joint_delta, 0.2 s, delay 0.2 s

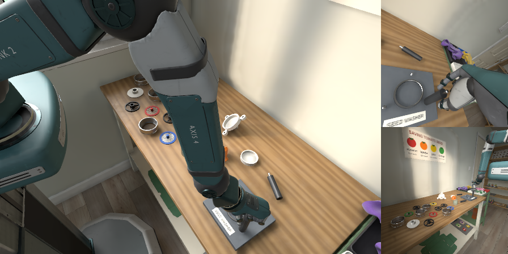R joints 34 59 110 -25 0, 507 -286 102, 0 0 -100, 83 -56 0, 10, tips 4 28 125, 26 62 126, 7 44 70. Torso joints 823. Camera 259 -436 718, 30 62 -72, 90 -43 0

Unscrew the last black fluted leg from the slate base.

R500500500500500490t511506498i490494498m500500500
